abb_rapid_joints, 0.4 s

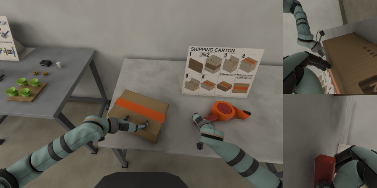R joints 3 44 -29 118 6 -73 29, 426 -325 34, 34 -63 -70, 88 47 0, 19, tips 13 22 105, 19 54 106, 5 52 104. L joints 19 39 -43 123 62 -43 -66, 385 22 114, 74 -36 -56, 39 92 -7, 81, tips 11 8 102, 17 -83 106, 3 -90 105. Torso joints 277. Base. Head 0 45. Camera 117 -1 621, 64 0 -76, 0 -100 0
T_ROB_R: MoveAbsJ [2.7,43.7,-28.6,118.2,5.8,-73.4,29.2], vmax, fine, tool0;
T_ROB_R: g_MoveTo 18.7;
T_ROB_R: Set_thumb [13.2,21.6,104.6];
T_ROB_R: Set_index [19.0,53.9,106.2];
T_ROB_R: Set_middle [4.6,52.1,104.1];
T_ROB_L: MoveAbsJ [19.3,38.9,-42.6,123.4,61.5,-42.9,-66.0], vmax, fine, tool0;
T_ROB_L: g_MoveTo 80.6;
T_ROB_L: Set_thumb [10.9,7.7,102.2];
T_ROB_L: Set_index [17.3,-83.0,105.8];
T_ROB_L: Set_middle [3.4,-89.6,105.4];
Set_torso [277.0];
Set_base [0.0,0.0,0.0];
Set_head [-0.1,44.7];

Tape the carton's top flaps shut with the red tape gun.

T_ROB_R: MoveAbsJ [2.7,43.9,-28.4,118.2,6.1,-73.1,29.1], vmax, fine, tool0;
T_ROB_R: g_MoveTo 32.6;
T_ROB_R: Set_thumb [11.6,13.1,104.1];
T_ROB_R: Set_index [19.3,63.8,105.3];
T_ROB_R: Set_middle [4.6,62.4,104.6];
T_ROB_L: MoveAbsJ [19.4,38.7,-42.9,122.6,60.9,-43.6,-66.0], vmax, fine, tool0;
T_ROB_L: g_MoveTo 66.6;
T_ROB_L: Set_thumb [16.7,6.8,103.2];
T_ROB_L: Set_index [23.5,-73.2,107.4];
T_ROB_L: Set_middle [2.8,-89.3,105.7];
Set_base [0.0,0.1,0.0];
